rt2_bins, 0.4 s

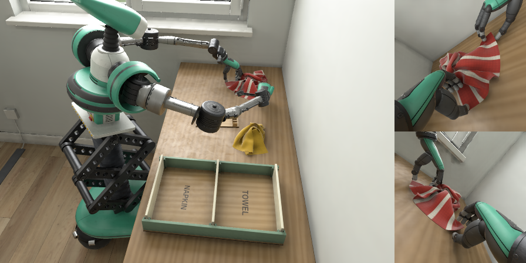R 712 -256 26, 37 30 -88, 68 55 48, 30, tips 15 25 125, 21 69 125, 4 69 125, -12 70 122, -28 72 109. L 695 -46 24, 0 0 -100, -88 48 0, 44, tips 15 -18 124, 21 -77 125, 4 -76 125, -13 -78 122, -27 -79 109. Base. Camera -324 -1186 975, 43 62 -66, 82 -57 0

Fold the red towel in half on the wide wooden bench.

0 135 134 127 128 128 128 175 128 128 128 128 128 128 128 128 128 128 128 128 128 128 128 128 128 119 128 128 128 139 128 128 128 128 128 128 128 128 128 128 128 128 128 128 128 128 128 128
